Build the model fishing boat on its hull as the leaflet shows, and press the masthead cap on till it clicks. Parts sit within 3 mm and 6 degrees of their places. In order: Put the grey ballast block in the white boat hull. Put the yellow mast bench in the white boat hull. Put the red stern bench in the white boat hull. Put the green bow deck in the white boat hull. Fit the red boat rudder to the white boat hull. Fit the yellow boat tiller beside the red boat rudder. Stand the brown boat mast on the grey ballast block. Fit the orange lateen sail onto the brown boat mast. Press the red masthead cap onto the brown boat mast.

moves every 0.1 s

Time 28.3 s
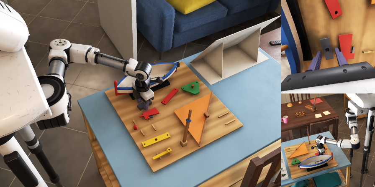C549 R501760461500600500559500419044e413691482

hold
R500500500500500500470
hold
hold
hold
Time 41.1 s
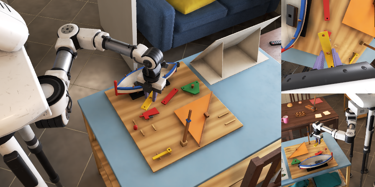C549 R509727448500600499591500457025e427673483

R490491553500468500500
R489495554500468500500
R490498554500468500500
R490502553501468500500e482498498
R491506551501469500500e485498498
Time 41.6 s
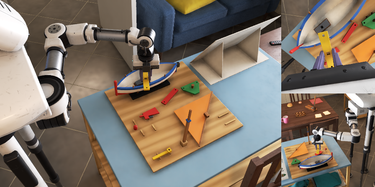C549 R504726475500600499599500513025e414672482

R491510547501471500500
R493514538500476500500
R494516530500481500500
R496515520501487500500
R498513512501493500500
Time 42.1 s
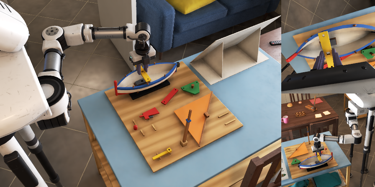C549 R501733491500600499589500546025e411675482

R499507505501497500500
R500503502
R500500500
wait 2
R500501500
R500502500
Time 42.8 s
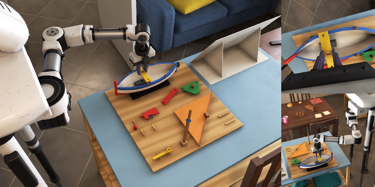C549 R501735492500600500588500547025e411676482

R499503500
R499504500
R499505500
R500505500
R500505500
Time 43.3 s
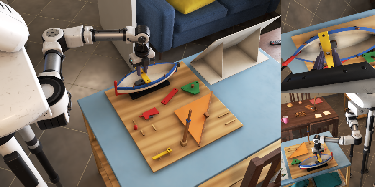C549 R500737492500600500588500547025e410677482

R500505500
R500504500
R500503500e500499500
R500504500e500498500
R500505500
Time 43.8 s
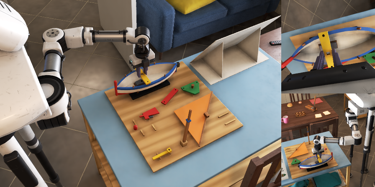C549 R500739492500600500588500547025e410678482

R500505500
R500505500
R500504500
R500503500
R500502500
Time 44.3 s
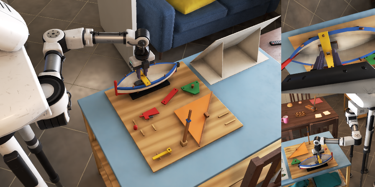C549 R500741492500600500588500547025e410679482

hold
hold
R500500500500500500515
hold
hold
hold
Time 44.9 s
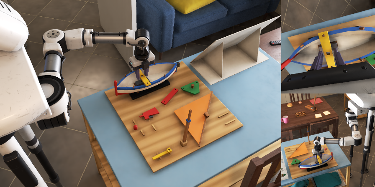C549 R500742492500600500588500547040e410679482

hold
hold
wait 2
R501490500
R502480498500502500500
R509473492500511500500
